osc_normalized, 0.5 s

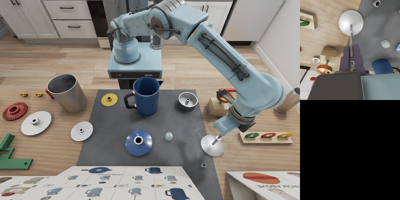R 609 406 152, 0 0 -100, 49 -87 0, 7. Camera 844 136 615, -61 1 -79, 0 100 1

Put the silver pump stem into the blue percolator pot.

[-0.197, -0.270, 0.437, 0.000, 0.000, 0.000, 1.00]
